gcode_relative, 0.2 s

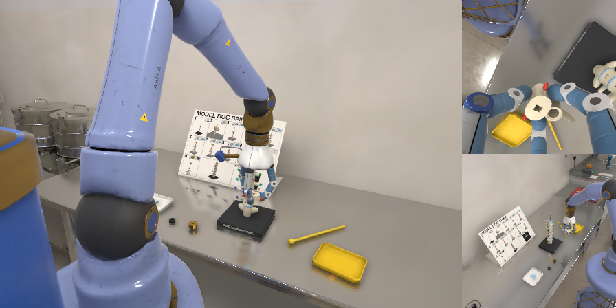R 387 -195 163, 0 0 -100, 95 -32 0, 23, tips 0 -18 146, 17 10 147, -19 11 146. Base. Camera -270 -190 525, 93 8 -35, 10 -99 4

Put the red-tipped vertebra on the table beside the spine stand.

G91 G1 X-2.7 Y1.3 Z-29.3 A0.0 B0.0 C0.0 S8.4
